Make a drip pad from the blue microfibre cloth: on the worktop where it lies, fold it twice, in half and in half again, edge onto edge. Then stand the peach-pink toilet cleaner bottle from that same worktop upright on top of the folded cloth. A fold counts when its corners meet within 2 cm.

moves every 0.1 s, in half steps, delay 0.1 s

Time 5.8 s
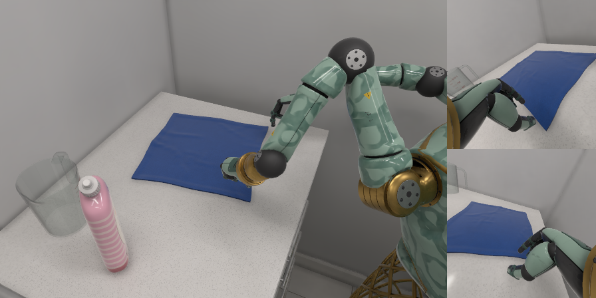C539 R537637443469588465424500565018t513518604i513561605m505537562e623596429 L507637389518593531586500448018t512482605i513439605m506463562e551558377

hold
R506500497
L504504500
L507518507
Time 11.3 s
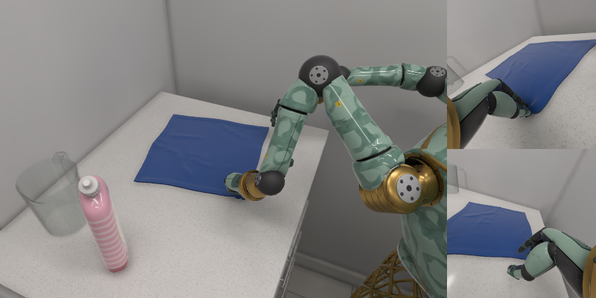C539 R537637443469588465424500565018t513518604i513561605m505537562e623596429 L509653393519593531585500448000t513465606i513453606m506463559e541568383

Lm500500497
hold
Lm500500497
hold
Lm500500498
Lm500499498
hold
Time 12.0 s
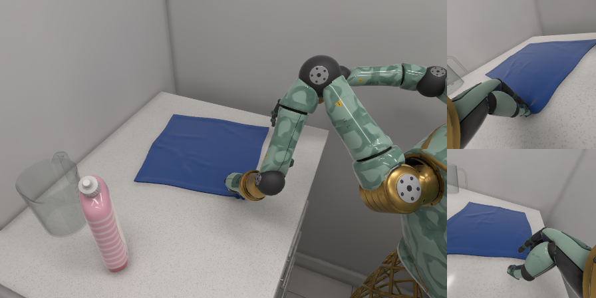C539 R537637443469588465424500566018t513518604i513561605m505537562e623596429 L509653393519593531585500448000t513465606i513453606m506462553e541568383

hold
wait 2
L501498490500502500500
L498494480500506500500
L494496466500508500500
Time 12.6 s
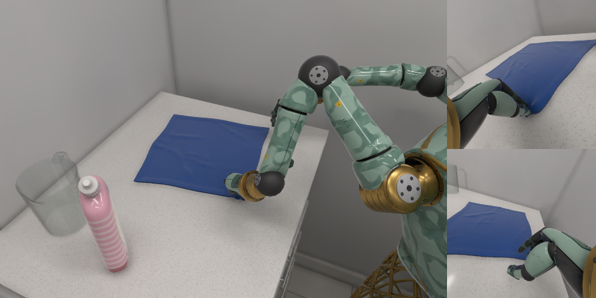C539 R537637443469588465424500566018t513518604i513561605m505537562e623596429 L509653391520593530584500446000t513465605i513453606m506462553e540568382

L493496456500510502500
L493498452500512502500
L493498452500512500500i511544467
L495500454500512500500
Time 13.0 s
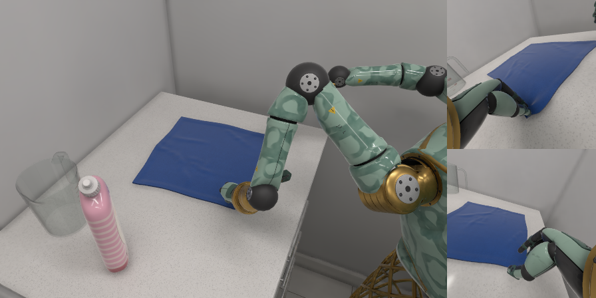C539 R537637443469588465424500565018t513518604i513561605m505537562e623596429 L506652381522593529579500439000t513465605i513453606m506462553e533569376

L496500460500510500500
L495500468498508500500
L495500474498506500500
L501498486500504500500
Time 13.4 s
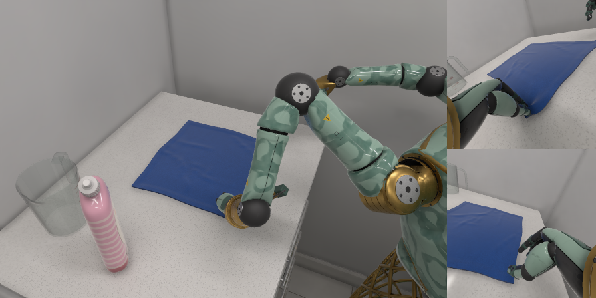C539 R537637443469588465424500566018t513518604i513561605m505537562e623596429 L505653374524593527575500434000t513465605i513453606m506462553e529571371

hold
L504500498
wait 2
R503520490506498495500
R500544482509498493500
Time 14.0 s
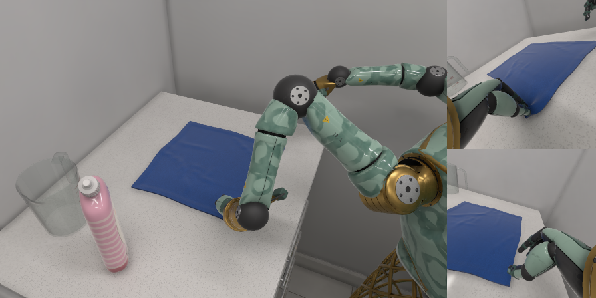C539 R537638443470589465424500565018t513518604i513561605m505537562e623596429 L505652374524593527575500434000t513465605i513453606m506462553e529571371

R498556482509498493500
R501556486509496493500
R503544490
R505526493
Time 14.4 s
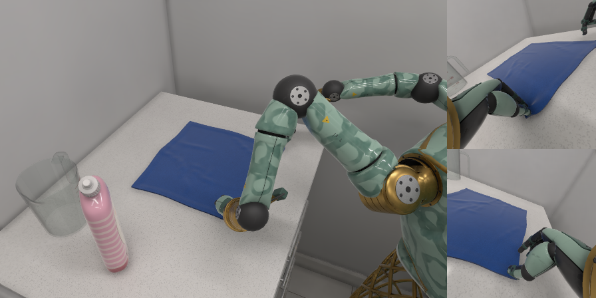C539 R536650440476592470423500563018t513518604i513561605m505537562e619601427 L504653374524593527575500434000t513465605i513453606m506462553e529571371

R508510497 Li511544467
R508502497
hold
hold
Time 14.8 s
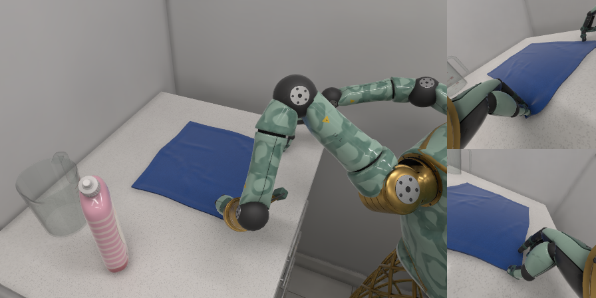C539 R536652440476592470423500563018t513518604i513561605m505537562e619602427 L505652374524593527575500434000t513465605i513453606m506462553e529571371

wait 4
R506500495
R506502495500502500500
R506504495
R505504493
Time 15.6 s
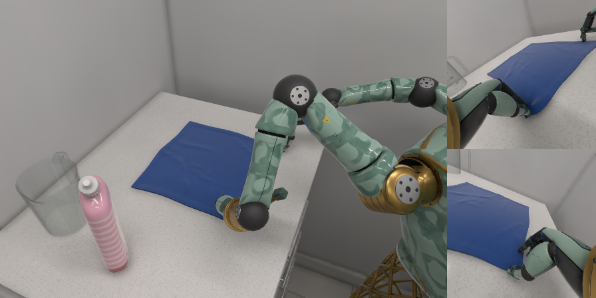C539 R536653440476592471423500564018t513518604i513561605m505537562e619602427 L505653374524593527575500434000t513465605i513453606m506462553e529571371

hold
R506500495
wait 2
Rt500505500i500496500
R506502497
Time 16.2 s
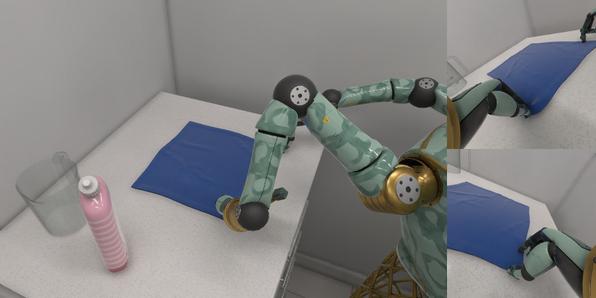C539 R536653440475592471423500564017t513519604i513560605m505537562e619602427 L505653374524593527575500434000t513465605i513453606m506462553e529571371

Rt500505500i500496500 Li511544467
Rt500504500i500496500
Rt500504500i500496500
Ri500495500
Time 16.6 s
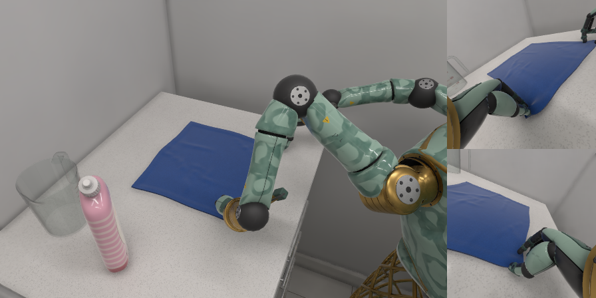C539 R536653440475592471423500564010t513524604i513556605m505537562e619602427 L505653374524593527575500434000t513465605i513453606m506462553e529571371

Rt499504500i500495500
Rt499504500i500495500
Rt499504500i500495500
Rt500504500i501494500
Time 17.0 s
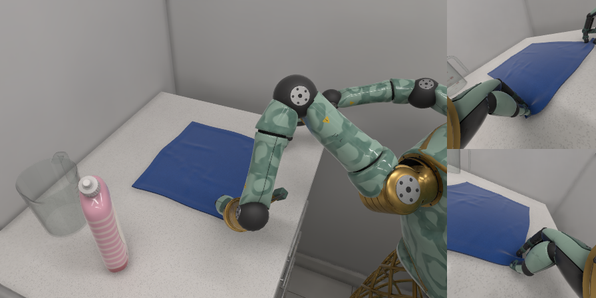C539 R536653440475592471423500564003t513528605i513551606m505537562e619602427 L505653374524593527575500434000t513465605i513453606m506462553e529571371

Rt500505500i501494500
Rt500505500i501494500
Rt500505500i501494499
Rt500506499i501493498
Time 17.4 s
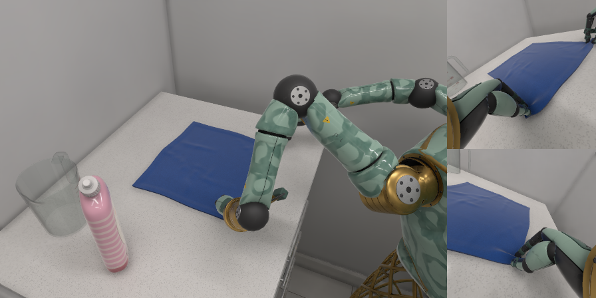C539 R536653440475592471423500564000t513531605i514546606m505537562e619602427 L505653374524593527575500434000t513465605i513453606m506462553e529571371

R506502495t500507500i501492498
Rt500510497i501490497
Rt502526488i504474487m500500498
Rt505540475i509460473m500500497
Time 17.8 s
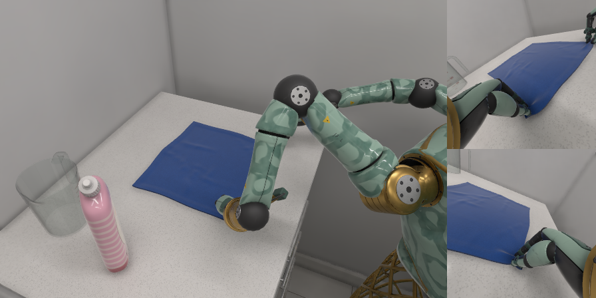C539 R536653440475592471423500564000t513533606i514545606m505537562e619602427 L505652374524593527575500434000t513465605i513453606m506462553e529571371

R506498497t506544470i510458467 L502496500
R508476495m500500497 L506474497
R511450493498500502500i510459468m500500497 L513450493500502500500i511544467
R525428487497500506500 L527430487500502498500
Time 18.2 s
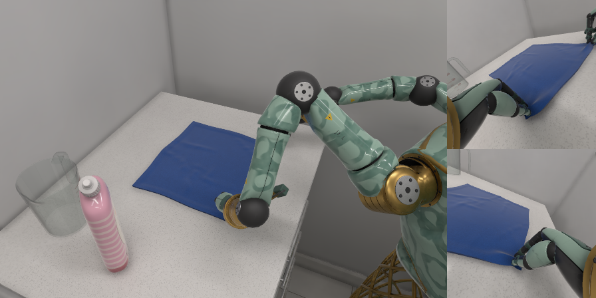C539 R536648439475592470423500564000t513533605i514544606m505537558e620598428 L505647373524593527574500433000t513465605i513453606m506462553e533567372

R538414482497500506500t507543471m500500497 L538418482500502498500
R550414477497500506500 L552416476500502496500
R557420472497502506500m500500498 L558420474500502496500
R559422470497502506500m500500498e557436502 L558424474500504496500
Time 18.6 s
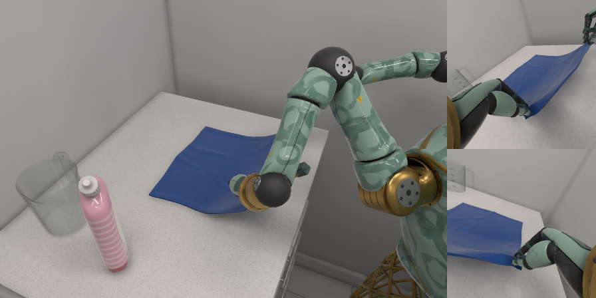C539 R546630435470590468424497565000t513534605i514545606m505537555e633583431 L515629369526593526574498433000t513465605i513453606m506462553e546558373

R559424470496500504500m500500498e558444498 L558426474500504496500
R557430472496500504500 L558428474500502496500
R556434474496500504500m500501498 L556432474497502494500
R548442477496500504500i510459468m500501499 L548442479
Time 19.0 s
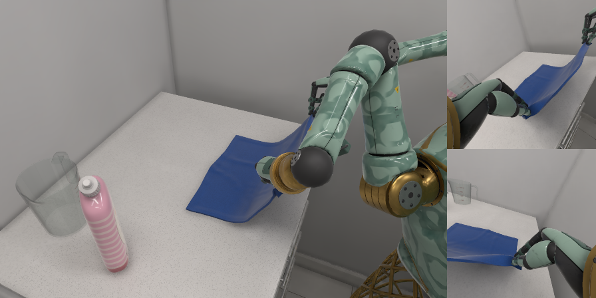C539 R558613429466588467425495565000t513534605i514544606m506537553e646572430 L527613363528593525573496432000t513465605i513453606m506462553e560553373

R538454482496500502500 L537454484500502496500
R521474490 L521474490
L508492495500502498500
R500500498
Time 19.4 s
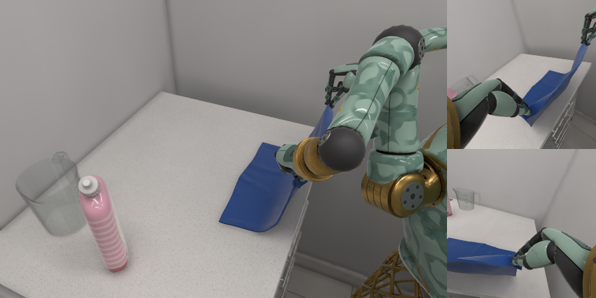C539 R563607426465587466425496566000t513534605i514544606m506538553e651569429 L532607361530592524572495431000t513465605i513453606m506462553e564552372

hold
hold
Ri510459468
L508498497
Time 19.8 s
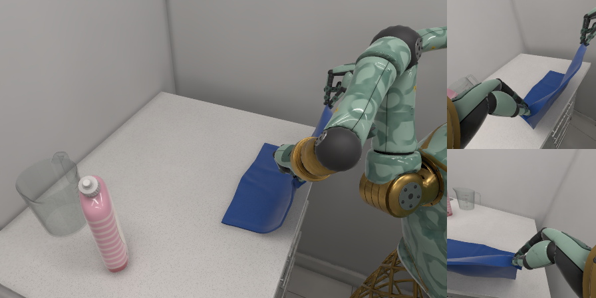C539 R562607426465587465425496566000t513534605i514544606m506538553e651569429 L532607361530592524572494431000t513465605i513453606m506462553e564552372

R504500500
L504500498i511544467
hold
L502500498
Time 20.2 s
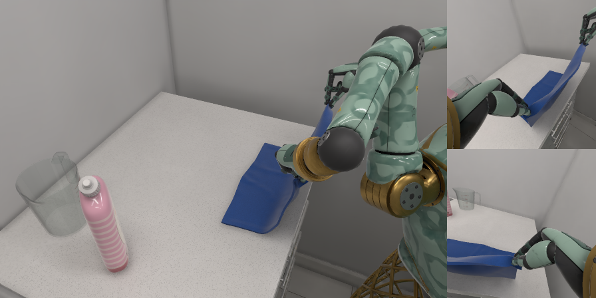C539 R562607427465587465425496566000t513534605i514544606m506538553e651570429 L533607361530592524572494431000t513465605i513453606m506462553e565552372

hold
Ri510459468
hold
hold
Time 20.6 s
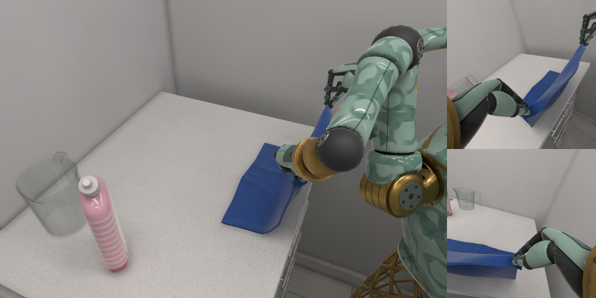C539 R562607427465587465425496566000t513534605i514545606m506538553e651570429 L532607361530592524572494431000t513465605i513453606m506462553e565552372

R494528503500502502500 L494528503500502498500
R483556506500502504500 L483558506500504496500
R471576509500502504500 L473576509499504494500
R465584512500502504500 L469584511501504494500
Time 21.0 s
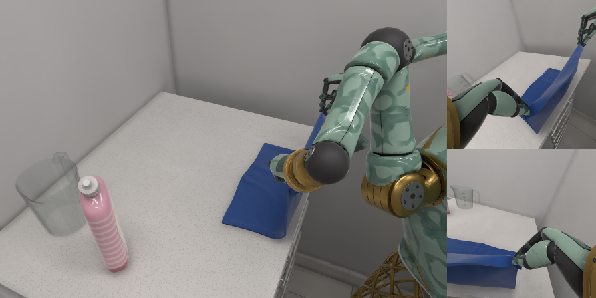C539 R558618428463586466426494566000t513534605i514544606m505538553e647572431 L529617362534591523570492429000t513464605i513453606m506462553e556553371

R461584514500502504500i510459468 L463586514499504494500
R457582517501502506500 L457582517500504496500
R452576521499502506500 L450574521500502498500
R448570526499502506500 L446568526500502498500
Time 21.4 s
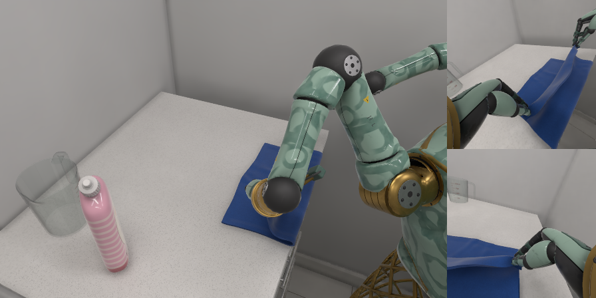C539 R547636432460585465426493567000t513534605i514544606m506538553e635582432 L519636366540589522567489427000t513464605i513453606m506462553e539560369

R452564525 L450562523
R462556520 L460554518500500500500
R475540513500502502500i510459468 L473540513
R487526507 L485526508
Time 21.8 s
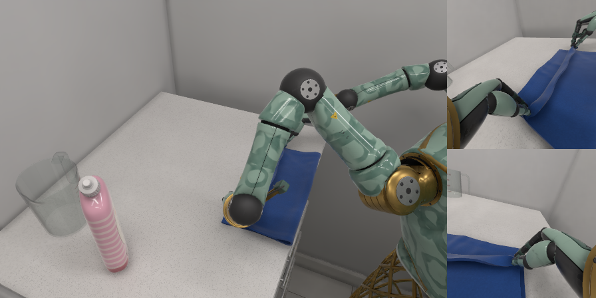C539 R538648437458584465427492567000t513534605i514544606m506538553e626595431 L509648371542588522566487426000t513464605i513453606m506462553e530568368

R498514502 L494512503i511544467
hold
hold
hold
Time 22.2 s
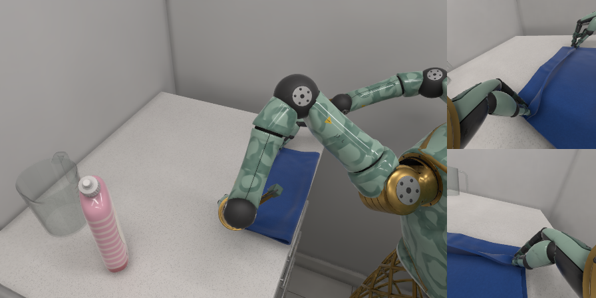C539 R537650438458584465427491568000t513534605i514544606m506538553e625597431 L508650372541589522567488426000t513464605i513453606m506462553e529569368

Ri510459468
hold
L502500498
R503498494 L502500498
hold
R506500495
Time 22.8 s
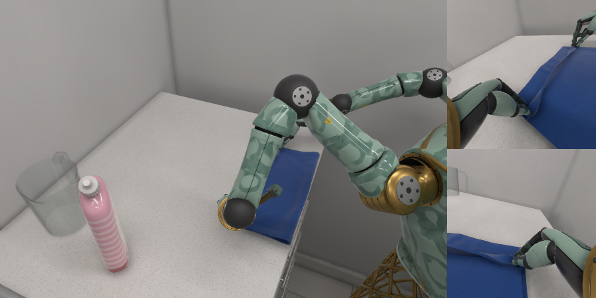C539 R537650438458584465427491568000t513534605i514544606m506538553e625597431 L508650372541589522567488426000t513464605i513453606m506462553e529569368

Ri510459468
hold
Rt507541472i510460469 Lt507457472i511543469
Rt504528484i506472483m500499502 Lt504471484i506531482m500501502
Rt501501497i501496496m500500505 Lt501499497i502507496m500500505
Rt500483500i499518500m500498507 Lt500518499i499485499m500501509
Rt500481499i499520499m500499507 Lt500521498i499482498
